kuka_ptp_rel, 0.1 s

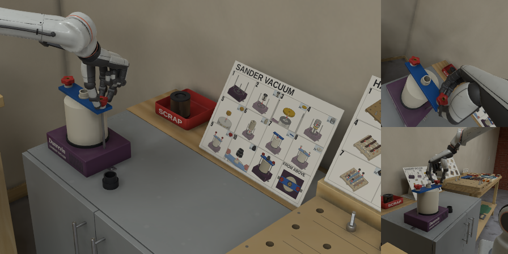R joints 46 -3 105 15 73 -89, 484 -259 234, -1 1 -100, 98 19 -1, 30, tips 16 39 176, 34 90 178, 9 91 178, -14 60 80, -31 59 72. Torso joints 396. Base. Camera -686 -1413 1114, 70 50 -51, 59 -81 1

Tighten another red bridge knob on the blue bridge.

PTP_REL {A1 -0.27, A2 -0.80, A3 0.91, A4 0.06, A5 -1.91, A6 3.30}
GRIP(15.3)
SET_ring({ring_x -0.8, ring_y 1.4, ring_z -1.0})
